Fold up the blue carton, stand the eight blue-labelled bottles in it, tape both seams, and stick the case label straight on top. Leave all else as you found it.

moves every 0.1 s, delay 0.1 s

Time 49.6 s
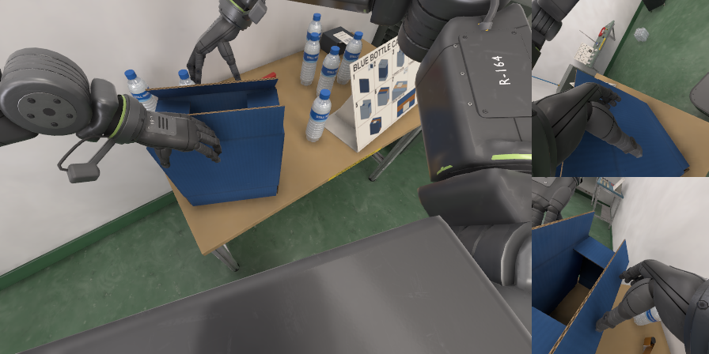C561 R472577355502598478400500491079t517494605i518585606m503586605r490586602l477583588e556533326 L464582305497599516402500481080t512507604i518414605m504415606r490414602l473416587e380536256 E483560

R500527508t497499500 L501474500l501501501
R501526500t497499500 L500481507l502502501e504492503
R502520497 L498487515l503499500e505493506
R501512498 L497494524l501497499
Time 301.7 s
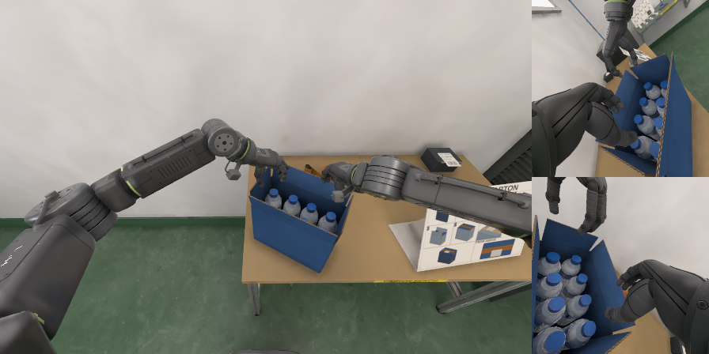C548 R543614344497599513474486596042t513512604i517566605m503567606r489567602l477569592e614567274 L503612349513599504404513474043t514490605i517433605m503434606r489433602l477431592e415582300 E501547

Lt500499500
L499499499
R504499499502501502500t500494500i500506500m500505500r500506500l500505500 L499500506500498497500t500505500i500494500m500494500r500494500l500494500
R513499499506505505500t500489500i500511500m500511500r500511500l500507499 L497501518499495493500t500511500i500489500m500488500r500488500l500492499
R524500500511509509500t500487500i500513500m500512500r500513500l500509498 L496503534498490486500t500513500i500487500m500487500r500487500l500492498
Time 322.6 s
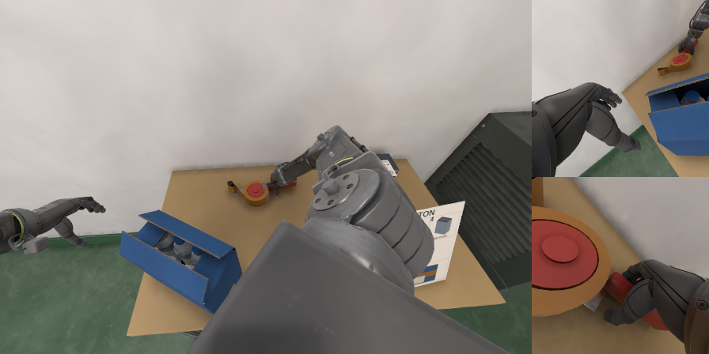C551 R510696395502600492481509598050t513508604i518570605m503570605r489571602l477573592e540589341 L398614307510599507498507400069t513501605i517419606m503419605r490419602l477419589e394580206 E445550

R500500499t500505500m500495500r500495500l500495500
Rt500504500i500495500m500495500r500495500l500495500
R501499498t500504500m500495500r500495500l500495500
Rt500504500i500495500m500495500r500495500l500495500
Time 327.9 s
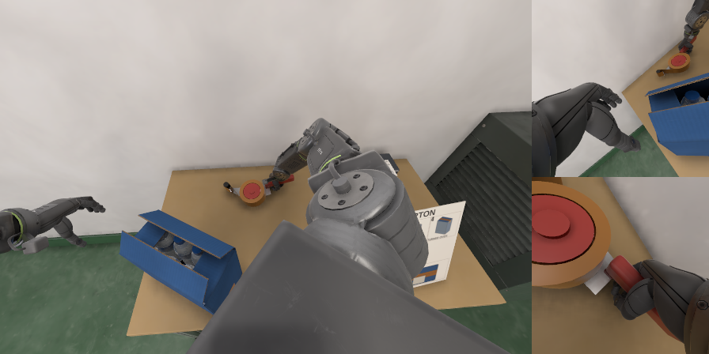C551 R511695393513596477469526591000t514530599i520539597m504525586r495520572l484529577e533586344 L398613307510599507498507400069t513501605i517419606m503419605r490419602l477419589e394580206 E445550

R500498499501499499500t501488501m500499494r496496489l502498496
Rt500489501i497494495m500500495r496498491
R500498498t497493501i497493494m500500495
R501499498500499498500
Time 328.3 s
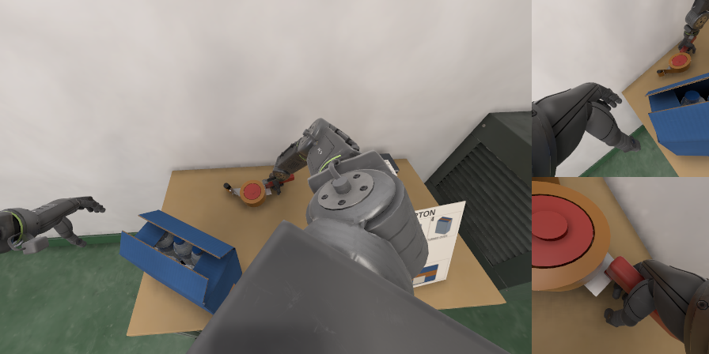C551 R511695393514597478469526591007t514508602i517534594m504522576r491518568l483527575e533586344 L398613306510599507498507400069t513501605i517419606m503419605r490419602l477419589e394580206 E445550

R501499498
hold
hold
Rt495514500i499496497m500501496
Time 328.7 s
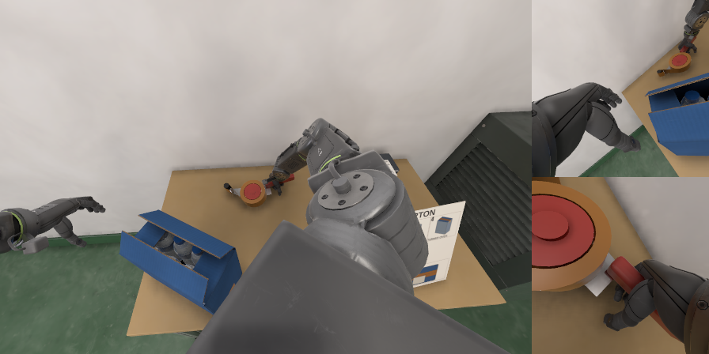C551 R511695393514596477468526591010t511504603i516531591m504522573r490518568l483527575e533586344 L398613307510599507498507400069t513501605i517419606m503419605r490419602l477419589e394580206 E445550

Rt492517499i499495495l503498496
Rt493517499i499494494m501501496
Rt495513498i499493493m501501495
Rt496508498m501501495l503498496
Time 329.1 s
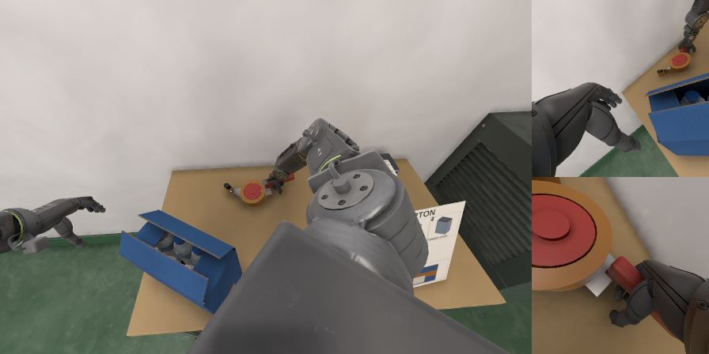C551 R511695393514596478468526591000t505514602i516530589m504523571r490519568l482527575e533586344 L398613307510599507498507400069t513501605i517419606m503419605r490419602l477419589e394580206 E445550

R501498497t497503498m501501495r499497492l503498495
hold
hold
hold
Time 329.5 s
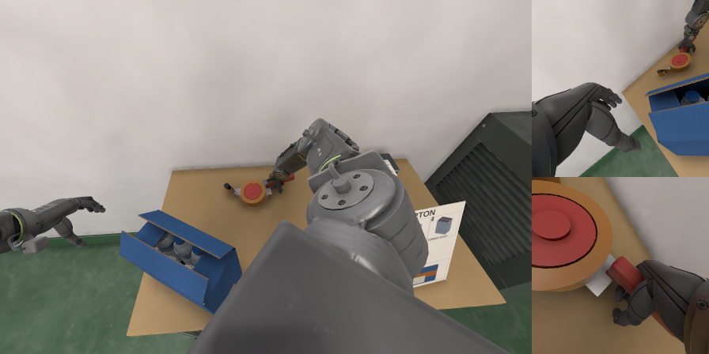C551 R511696393515596478468526591000t503516601i516529587m505524568r490519567l482527574e533586344 L398613306510599507498507400069t513501605i517419606m503419605r490419602l477419589e394580206 E445550

Rt494508497i499494494
Rt491508496i500493493l503498495
Rt494511498i500498495m499502497r503503498l504500496
R500497498t501520499i500497493m499501495r504502496l505497493
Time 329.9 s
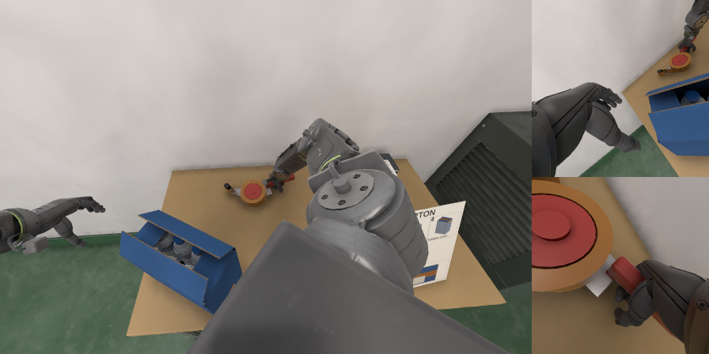C551 R511696393515596478469526591000t500518599i516528586m505524568r490519567l482527574e533586344 L398613306510599507498507400069t513501605i517419606m503419605r490419602l477419589e394580206 E445550

Rt505522498i499494491
Rt509528492i498493489
Rt510529487m500500496
Rt507529485i498494489
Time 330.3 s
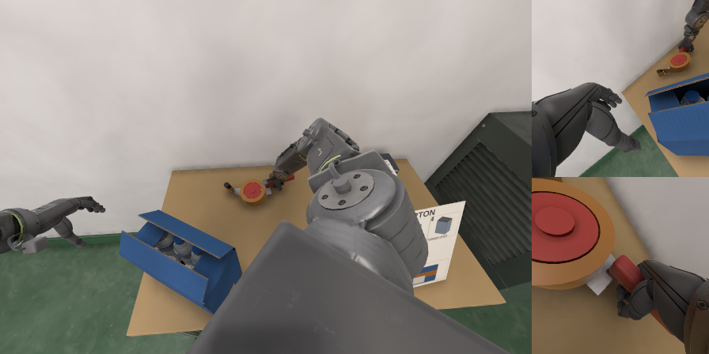C551 R511695393515596478468526591000t502531599i516530582m505526567r493522567l483528574e533586344 L398613307510599507498507400069t513501605i517419606m503419605r490419602l477419589e394580206 E445550

Rt505528484i498494490
Rt504526484i499494490
Rt504526484i499495490
Ri499495490r500499496
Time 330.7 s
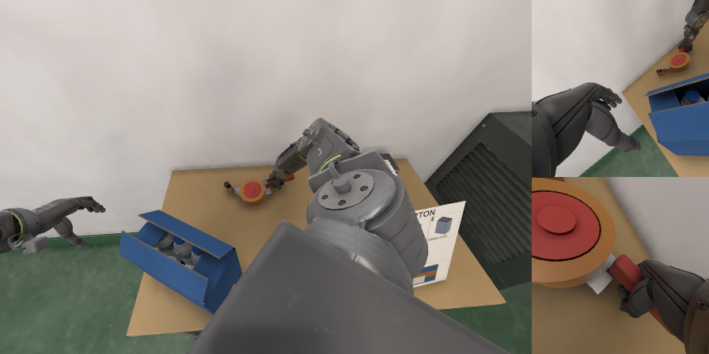C551 R511695393515596478468526591000t502540593i516531577m505528566r493522567l483528574e533586344 L398613307510599507498507400069t513501605i517419606m503419605r490419602l477419589e394580206 E445550

hold
hold
R500487498 Lt500507499i500494499m500494500r500494500l499495497
R500474498 Lt500509498i500493499m500491500l499493496
R501460498 Li500493499r500494500
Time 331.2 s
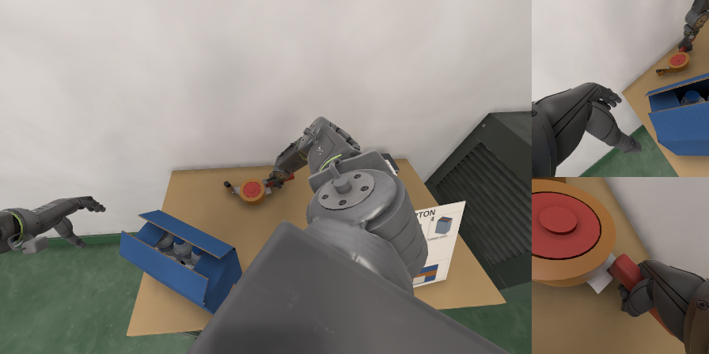C551 R511694393515596478468526591000t501541593i517532575m505528566r493523567l483528573e533585344 L398613306510599506498507400077t513505604i517416605m503416605r490415602l477417589e394580206 E445550

R500450497 Lr500496500
R499441496500500501500
R496434497501498501500 L501498499500499500500t500501500
R488430499506493500500 L501498502500498500500
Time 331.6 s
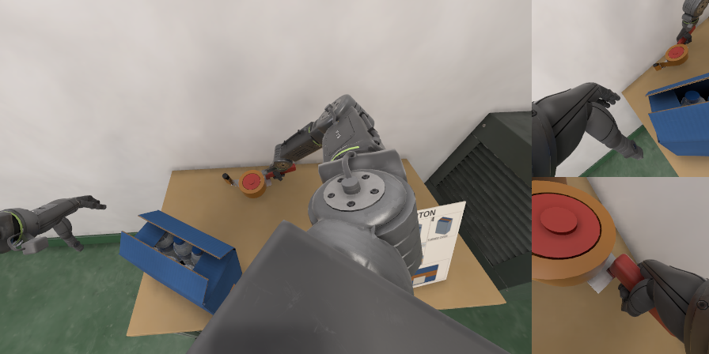C551 R511678393517596479469526591000t501541593i517532575m505528566r493523567l483528573e543573347 L398613306510599506498507400081t513510603i518411604m503410605r490410602l477415587e394580206 E445550

R480429501511486499500 L501497505500496501500
R469431504518479497500 L501497509499493501500
R461433506524473496500 L501495512499491502500
R455435508528469496500 L501495514499490502500
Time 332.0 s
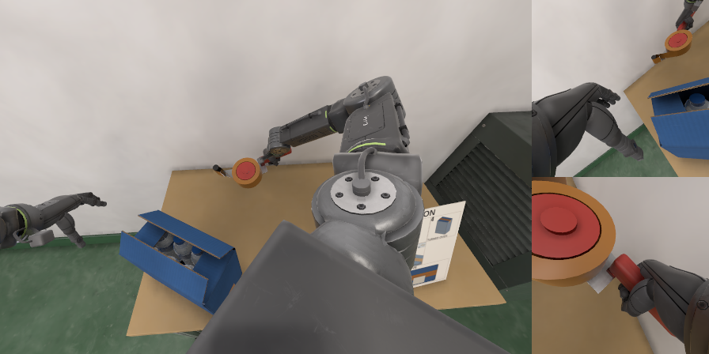C551 R504656395522597496454514588000t501541593i517532575m505528566r493523567l483528573e554562345 L398613309509599506503506400081t512511603i517412604m503410605r490410602l477414587e394580208 E445550

R454436509529468496500 L501495515499489502500
R454437509529467495500 L502494515499489502500
R456437508529468495500 L501494514499489502500
R456437508530467495500 L502494514498489502500
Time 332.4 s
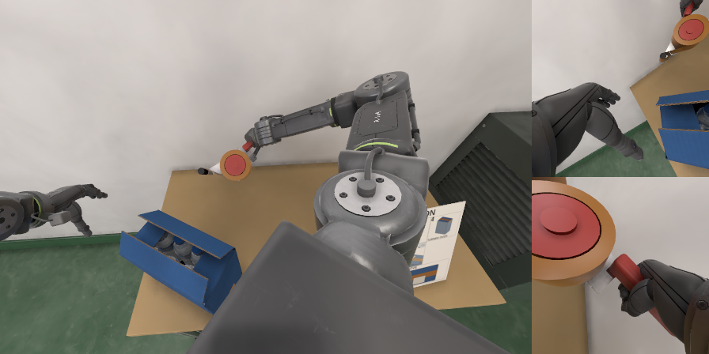C551 R489636400523590536425492566000t501541593i517532575m505528566r493523567l483528573e558559344 L399611314506600505516504401081t512511603i517412604m503410605r490410602l477414587e396578213 E445550

R457438509530467496500 L502495514498489501500
R457439509529467495500 L501495515499489501500
R457439510529468495500 L501494515499490502500
R458439511529468495500 L501495515499490502500
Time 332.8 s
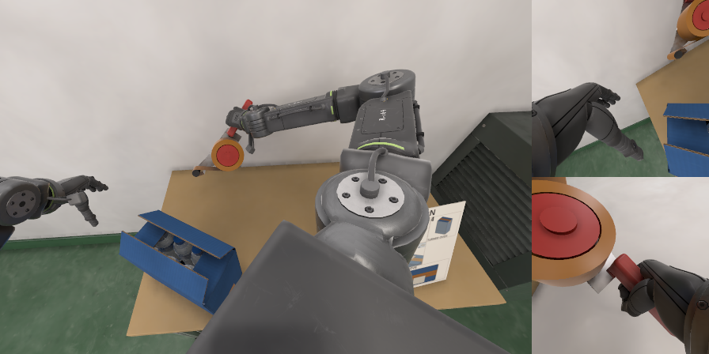C551 R474615405508570571406482529000t501541593i517532575m505528566r493523567l483528573e558558344 L399610320504600504528502404081t512511603i517412604m503410605r490410602l477414587e398577220 E445550

R458439511529467495500e491495505 L501494514499490502500
R459439512529467495500e488494507 L502494515499489502500
R459439512529467495500e484494507 L502494514498489502500
R459440513529468495500e479496508 L502495514498489502500
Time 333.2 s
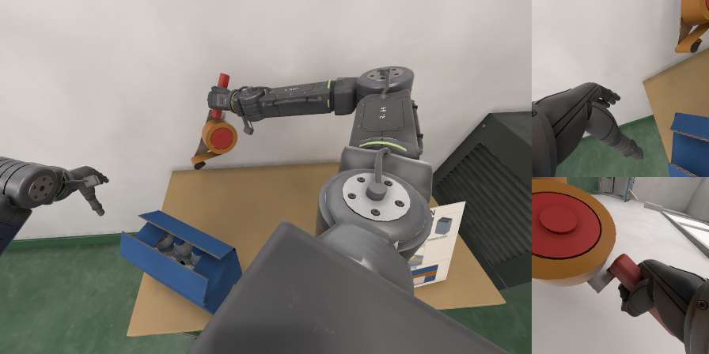C551 R459595410482543588402486487000t501541593i517532574m505528566r493523567l483528573e556557345 L399608325502600502539501408081t512511603i517412604m503410605r490410602l476413586e401575226 E445550

R461442513528469495500 L501495514499490502500
R466450511524473495500 L501495512499492501500
R473459508519478496500 L501496509499493501500
R484473504512486498500e482511505 L501497504e507495511
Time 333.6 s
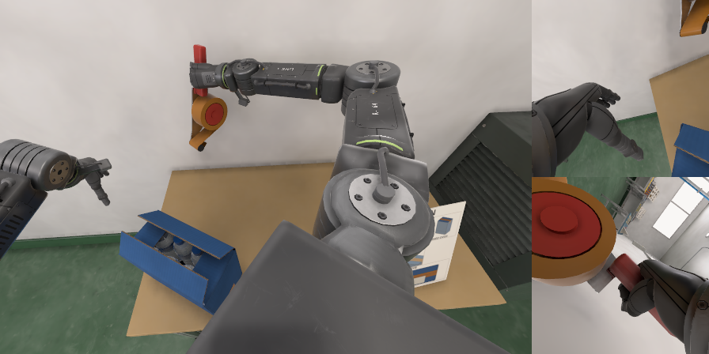C551 R446576415453517587412502452000t501541593i517532574m505528566r493523567l483528573e549555347 L399607330501600500549500413081t512511603i517412604m503410605r490410602l476413586e404572233 E445550

Re489512503 Le504496506
hold
hold
L501499498
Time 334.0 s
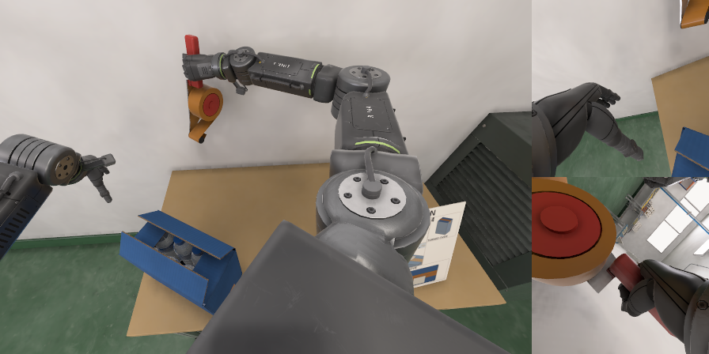C551 R443572416446511583417507445000t501541593i517532574m505528566r493523567l483528573e546558348 L399607331500600500551500414081t512511603i517412604m503410605r490410602l476413586e406571235 E445550

hold
hold
R500498498 B500501499
B500505495
B501511490
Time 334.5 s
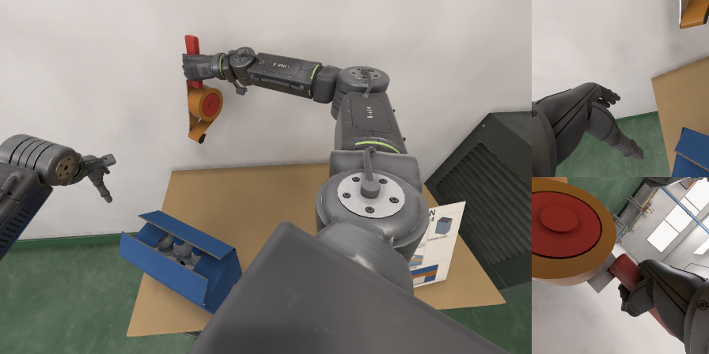C551 R442572416446511583417506445000t501541593i517532574m505528566r493523567l483528573e546558348 L399607331500600500551500414081t512511603i517412604m503410605r490410602l476413586e406571235 E445550

B501517485
B502522479
B502528474
B503533469
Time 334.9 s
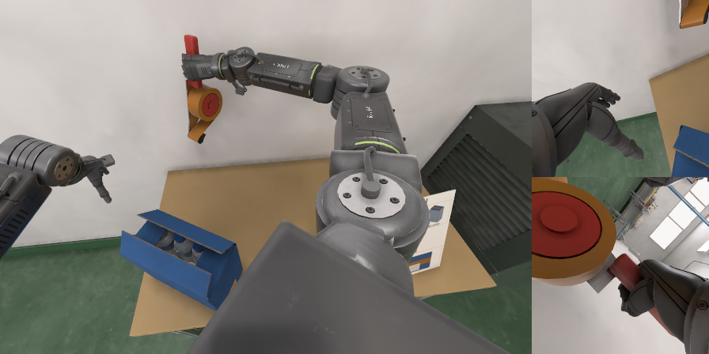C551 R442572415446511583417506445000t501541593i517532574m505528566r493523567l483528573e545558349 L399607331500600500551500414081t512511603i517412604m503410605r490410602l476413586e406571234 E445550

B503538464
B504543459
B505548455
B506553451
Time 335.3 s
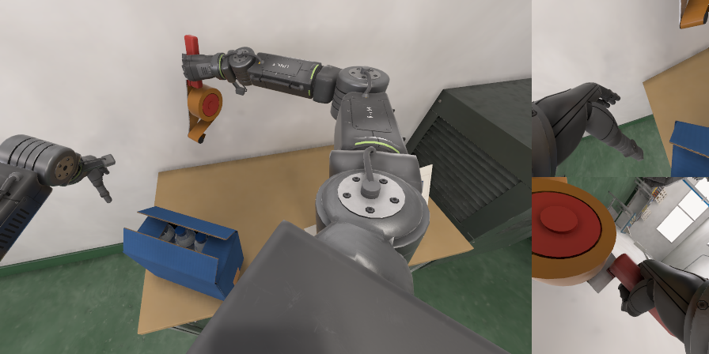C551 R442572415446511583417506445000t501541593i517532574m505528566r493523567l483528573e544558350 L399607331500600500551500414081t512511603i517412604m503410605r490410602l476413586e407571235 E445550

B506557447
B506560444
B507563441
B507566438
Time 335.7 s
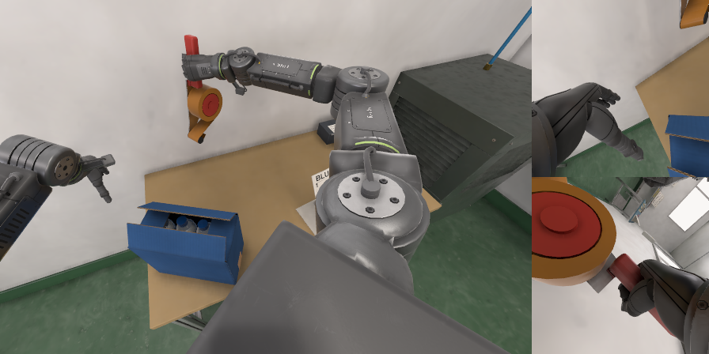C551 R442572415446511583417506445000t501541593i517532574m505528566r493523567l483528573e545558352 L399607331500600500551500414081t512511603i517412604m503410605r490410602l476413586e407571235 E445550

B508569435
B509571433
B509573431
B509574430
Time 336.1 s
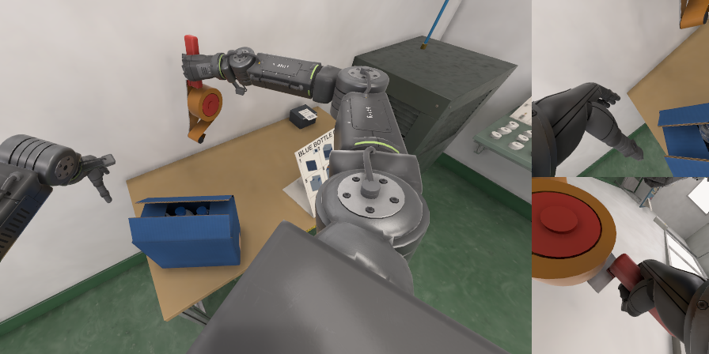C551 R442572416446511583417506445000t501541593i517532574m505528566r493523567l483528573e544558352 L399607331500600500551500414081t512511603i517412604m503410605r490410602l476413586e407571235 E445550

B509575429
B509576429
B509576429
B509575429
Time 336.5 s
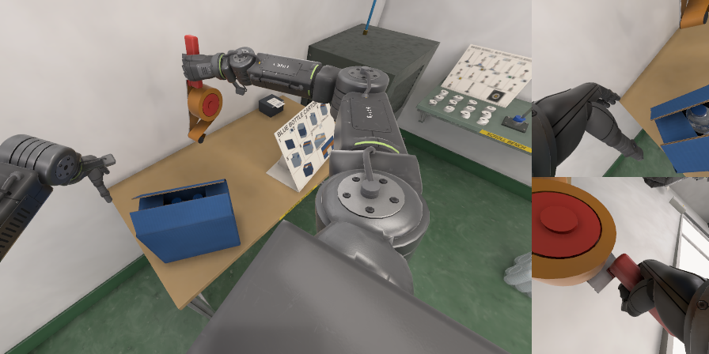C551 R442572416446511583417506445000t501541593i517532574m505528566r493523567l483528573e544558353 L399607331500600500551500414081t512511603i517412604m503410605r490410602l476413586e408571236 E445550

B509574430
B509573432
B508571433
B508569435
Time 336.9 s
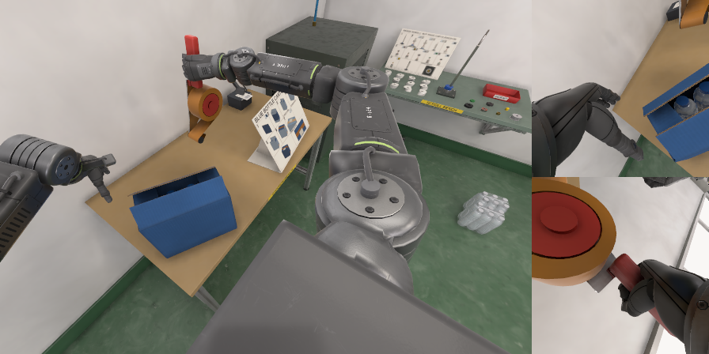C551 R442572416446511583417506445000t501541593i517532574m505528566r493523567l483528573e544558353 L399607331500600500551500414081t512511603i517412604m503410605r490410602l476413586e408571236 E445550

R501498498 B508566438
B507563441
B506560444
B506557447
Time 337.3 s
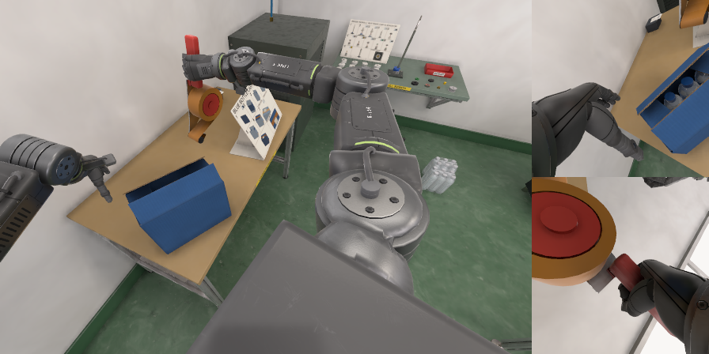C551 R442572416446511583417506445000t501541593i517532574m505528566r493523567l483528573e545558352 L399607331500600500551500414081t512511603i517412604m503410605r490410602l476413586e408571236 E445550

B506552451
B505548455
B504543460
B503538464
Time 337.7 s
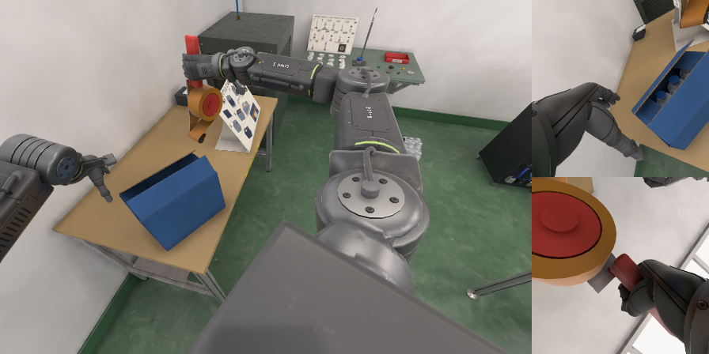C551 R442572416446511583417506445000t501541593i517532574m505528566r493523567l483528573e545558351 L399607332500600500551500414081t512511603i517412604m503410605r490410602l476413586e408571236 E445550

B503533469
B502528474
B502522479
B501516484
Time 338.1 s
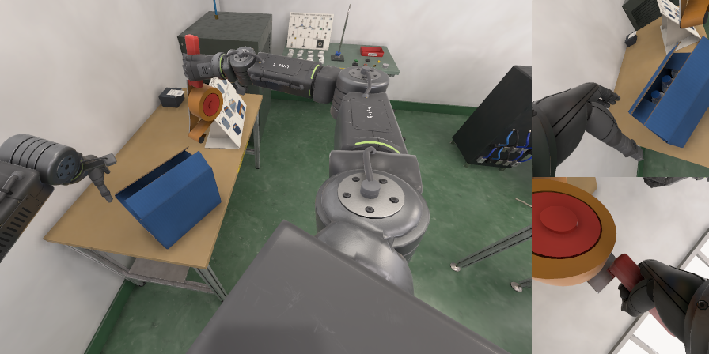C551 R443572416446511583417506445000t501541593i517532574m505528566r493523567l483528573e546558350 L400607332500600500551500414081t512511603i517412604m503410605r490410602l476413586e407571236 E445550

B501511490
hold
hold
hold
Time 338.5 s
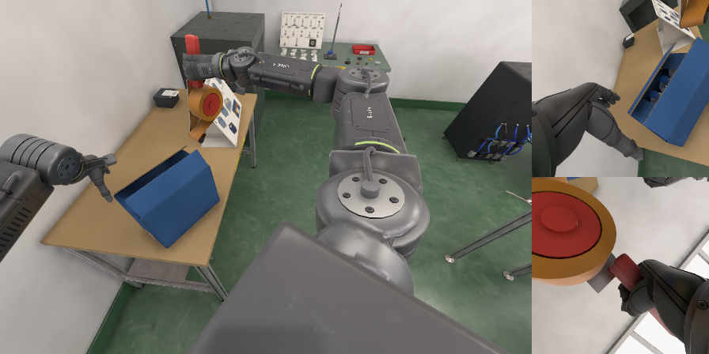C551 R443572416446511583417506445000t501541593i517532574m505528566r493523567l483528573e546558349 L400607332500600500551500414081t512511603i517412604m503410605r490410602l476413586e406571236 E445550

hold
hold
hold
R501510500 L500504502
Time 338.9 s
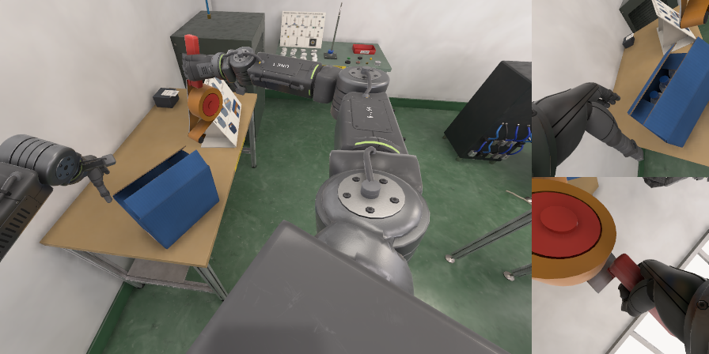C551 R442572416446511583417506445000t501541593i517532574m505528566r493523567l483528573e546558348 L399607331500600500551500414081t512511603i517412604m503410605r490410602l476413586e406571235 E445550

R503524506500501500500 L500511508500501500500
R506541512500502500500 L500519516500502500500e515499517
R508553516499503500500 L500525521500503500500e518493521
R509559517499504499500 L499527523501504500500e522493526
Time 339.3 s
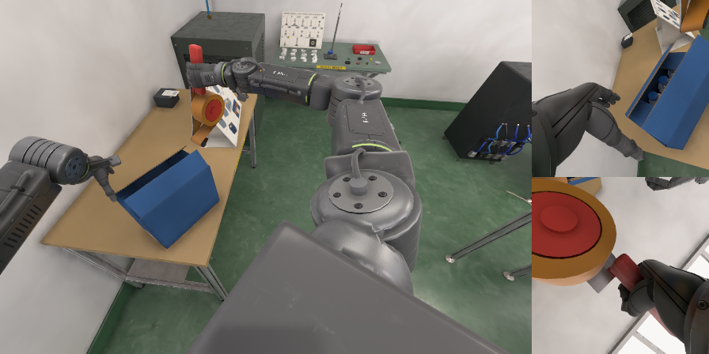C551 R443580419447511584416506446000t501541593i517532574m505528566r493523567l483528573e544562348 L399611335500600499550499413081t512511603i517412604m503410605r490410602l476413586e408571238 E445550

R509560516 L499526522e526493527
R508551513500503499500 L499521518501503501500e527495525
R507540509500503500500 L499516513501502501500e526498522
R505524504 L500509507
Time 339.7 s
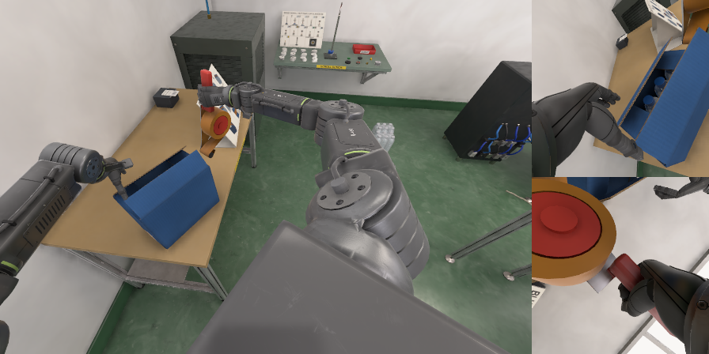C551 R446599424449511586414506449000t501541593i517532574m505528566r493523567l483528573e539574346 L399620342501600499547499412081t512511603i517412604m503410605r490410602l476413586e415569245 E445550

hold
hold
hold
hold
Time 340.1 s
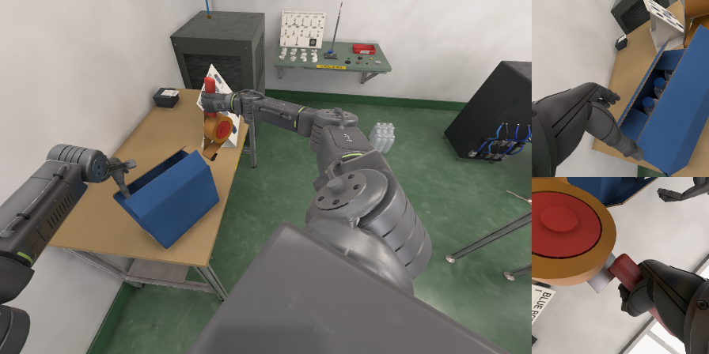C551 R447604426451511586414506450000t501541593i517532574m505528566r493523567l483528573e537579345 L399622344500600500546500411081t512511603i517412604m503410605r490410602l476413586e419569248 E445550

hold
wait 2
L501498496
L501497495
hold
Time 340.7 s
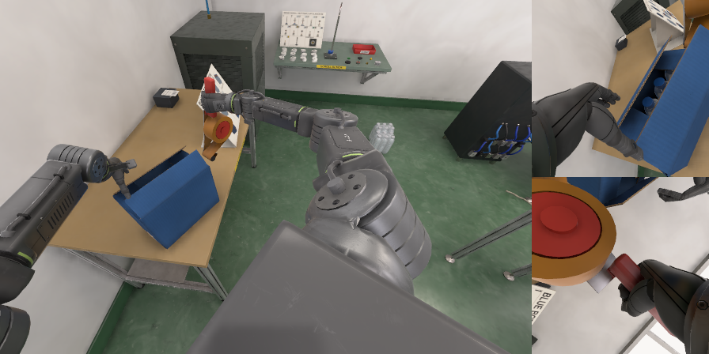C551 R447604426451511586414506450000t501541593i517532574m505528566r493523567l483528573e537579346 L399622344500600500546500411081t512511603i517412604m503410605r490410602l476413586e419569248 E445550

L501498496
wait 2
R500498496 L501499496
R499498494 L501499492 B503500497
R497497490500499500500 L501499487500499500500 B507499494
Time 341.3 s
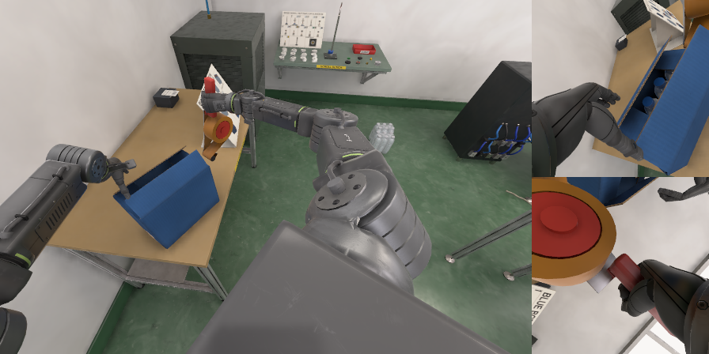C551 R446604426451511586414506450000t501541593i517532574m505528566r493523567l483528573e537579346 L399622344500600500546500411081t512511603i517412604m503410605r490410602l476413586e418569248 E445550

R495498487500498499500 L501499483500498500500 B510499492
R493499484499497499500 L501500480500497500500 B512499490
R493499481499497500500 L502499477500497500500 B513498489
R495497480500497500500 L502498475500497500500 B514498488
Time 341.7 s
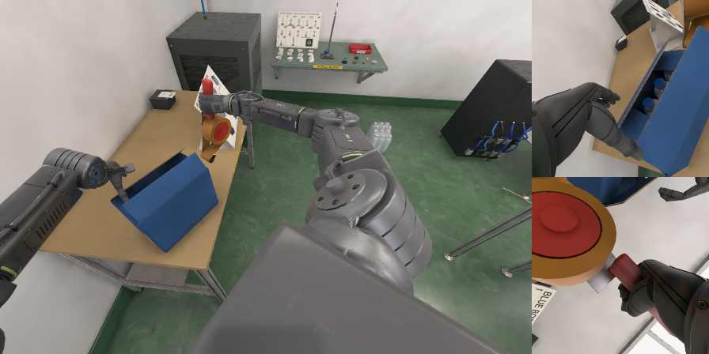C551 R445604423450511586414507449000t501541593i517532574m505528566r493523567l483528573e538579345 L399622340500600500548500412081t512511603i517412604m503410605r490410602l476413586e413570243 E445550

R496497481500497500500 L503498475500497500500 B513498489
R497498482 L503499478 B511499490
R496498484500497500500 L502499481500498499500 B509499493
R498498488 L502499486 B506499495
